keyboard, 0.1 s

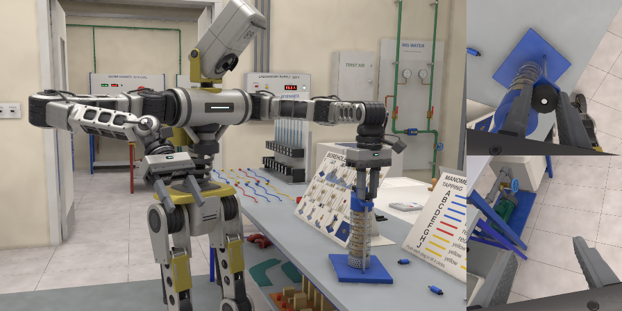R -102 219 863, 47 69 -55, -77 0 -64, 65. L 351 241 1058, 0 100 1, -91 0 -40, 28. Base. Camera 476, 0 13 99, 100 -1 0

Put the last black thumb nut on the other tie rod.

L> e1 x15
